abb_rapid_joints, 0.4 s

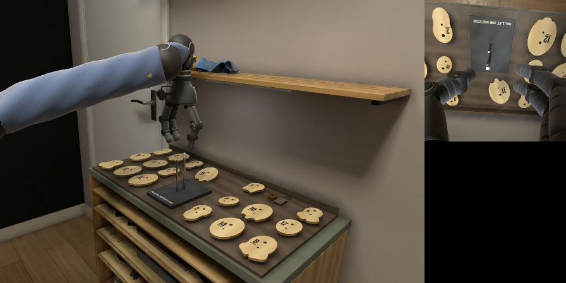R joints 37 3 23 75 -32 -112 -67, 910 -437 188, 3 -1 -100, 24 97 0, 62, tips 0 -43 177, 15 41 178, -15 41 178. Torso joints 946. Base. Camera 185 -960 441, 83 47 -28, 50 -86 4
MoveAbsJ [37.3,3.1,23.5,75.0,-32.4,-111.9,-66.6], vmax, fine, tool0;
g_MoveTo 61.7;
Set_thumb [0.0,-43.0,176.6];
Set_index [15.2,41.3,177.9];
Set_middle [-15.2,41.2,177.9];
Set_torso [945.8];
Set_base [0.0,0.0,0.0];

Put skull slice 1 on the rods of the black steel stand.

MoveAbsJ [36.8,1.7,21.6,76.0,-31.3,-112.2,-64.3], vmax, fine, tool0;
g_MoveTo 62.2;
Set_thumb [0.0,-43.2,176.6];
Set_index [15.2,41.6,177.9];
Set_middle [-15.2,41.6,177.9];
